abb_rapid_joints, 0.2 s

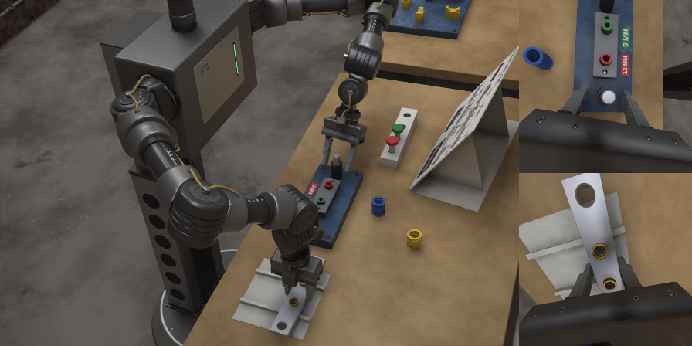R joints 96 40 -122 109 -62 -4 -116, 477 -306 36, 0 0 -100, 100 4 0, 44. L joints 88 38 -108 125 -46 -7 76, 399 109 80, -4 -47 -88, -100 9 0, 60. Torso joints 793. Base. Camera 967 -1171 1304, -41 63 -66, 88 47 -10
T_ROB_R: MoveAbsJ [95.9,40.3,-121.8,108.5,-62.1,-4.4,-116.3], vmax, fine, tool0;
T_ROB_R: g_MoveTo 43.8;
T_ROB_L: MoveAbsJ [87.9,37.7,-108.4,125.2,-46.3,-6.8,76.0], vmax, fine, tool0;
T_ROB_L: g_MoveTo 59.7;
Set_torso [793.5];
Set_base [0.0,0.0,0.0];

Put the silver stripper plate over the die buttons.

T_ROB_R: MoveAbsJ [100.8,39.7,-119.5,112.8,-66.2,-0.9,-111.9], vmax, fine, tool0;
T_ROB_R: g_MoveTo 33.8;
T_ROB_L: MoveAbsJ [92.6,36.7,-107.1,127.5,-50.0,-4.6,81.4], vmax, fine, tool0;
Set_base [-0.2,0.0,0.0];
